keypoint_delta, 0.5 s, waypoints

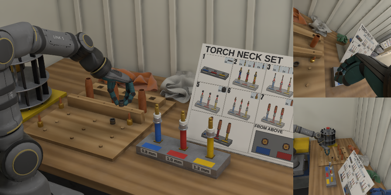R -105 644 1277, 0 100 0, 97 0 25, 11, tips 13 26 105, 18 49 105, 3 49 105. Base. Camera 792, -2 45 89, 100 5 0

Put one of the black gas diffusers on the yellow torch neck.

R687458392512501502491501497t501508498i500495499m501497499 B500500500
